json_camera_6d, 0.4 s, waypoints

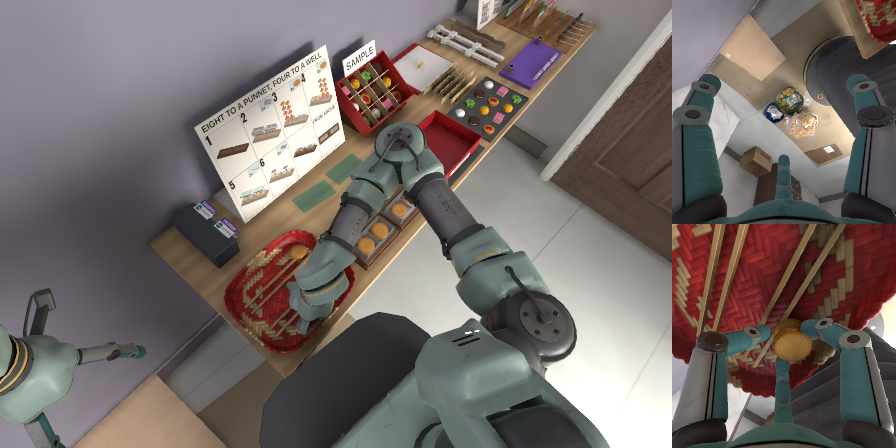R -68 193 862, -18 42 89, 74 66 -15, 44, tips 0 -26 145, 29 14 146, -28 14 146. L -355 230 520, -5 53 85, 77 -52 37, 142, tips 0 82 147, 71 -41 147, -71 -41 147. Base. Camera 873, 5 -53 -85
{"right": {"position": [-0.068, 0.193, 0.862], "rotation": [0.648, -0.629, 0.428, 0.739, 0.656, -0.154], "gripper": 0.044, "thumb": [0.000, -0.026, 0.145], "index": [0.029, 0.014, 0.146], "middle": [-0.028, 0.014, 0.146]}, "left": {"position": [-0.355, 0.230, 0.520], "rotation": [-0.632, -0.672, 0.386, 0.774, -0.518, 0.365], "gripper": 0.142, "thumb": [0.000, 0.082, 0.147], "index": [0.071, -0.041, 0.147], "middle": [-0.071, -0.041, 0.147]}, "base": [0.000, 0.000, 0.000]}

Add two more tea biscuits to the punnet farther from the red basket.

{"right": {"position": [-0.066, 0.163, 0.840], "rotation": [0.650, -0.634, 0.418, 0.759, 0.570, -0.315], "gripper": 0.029, "thumb": [0.000, -0.026, 0.145], "index": [0.021, 0.013, 0.144], "middle": [-0.021, 0.013, 0.144]}, "left": {"position": [-0.355, 0.230, 0.520], "rotation": [-0.631, -0.673, 0.385, 0.774, -0.517, 0.366], "gripper": 0.142, "thumb": [0.000, 0.082, 0.147], "index": [0.071, -0.041, 0.147], "middle": [-0.071, -0.041, 0.147]}, "base": [0.000, 0.000, 0.000]}
